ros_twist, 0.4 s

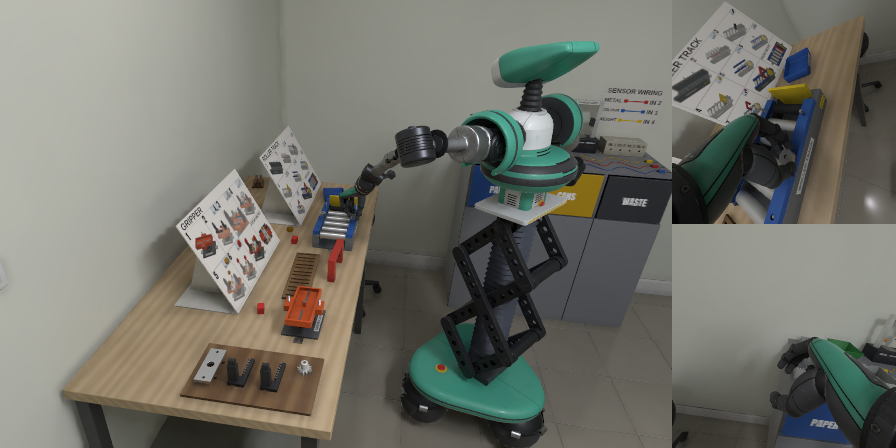R 461 -399 1046, 61 -6 -79, 41 -82 38, 36, tips 15 21 124, 24 73 125, 6 73 125, -10 40 66, -21 39 60. L 402 376 920, -1 1 -100, -100 9 1, 17, tips 16 -30 124, 24 -61 125, 6 -63 125, -10 -41 59, -21 -40 54. Base. Camera -690 1448 1686, 66 -59 -47, -66 -75 3

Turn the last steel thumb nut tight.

right_twist: {linear: {x: 0.000, y: 0.000, z: 0.000}, angular: {x: 0.00, y: 0.00, z: 0.00}}
right_gripper: {position: 0.036}
right_thumb: {thumb_x: 0.000, thumb_y: 0.000, thumb_z: 0.000}
right_index: {index_x: 0.000, index_y: 0.000, index_z: 0.000}
right_middle: {middle_x: 0.000, middle_y: 0.000, middle_z: 0.000}
right_ring: {ring_x: 0.000, ring_y: 0.000, ring_z: 0.000}
right_little: {little_x: 0.000, little_y: 0.000, little_z: 0.000}
left_twist: {linear: {x: 0.001, y: -0.001, z: 0.001}, angular: {x: 0.00, y: 0.00, z: -0.56}}
left_gripper: {position: 0.002}
left_thumb: {thumb_x: 0.000, thumb_y: 0.000, thumb_z: 0.000}
left_index: {index_x: 0.000, index_y: 0.000, index_z: 0.000}
left_middle: {middle_x: 0.000, middle_y: 0.000, middle_z: 0.000}
left_ring: {ring_x: 0.000, ring_y: 0.000, ring_z: -0.004}
left_little: {little_x: -0.001, little_y: -0.003, little_z: -0.005}
cmd_vel: {linear: {x: 0.000, y: 0.000}, angular: {z: 0.000}}
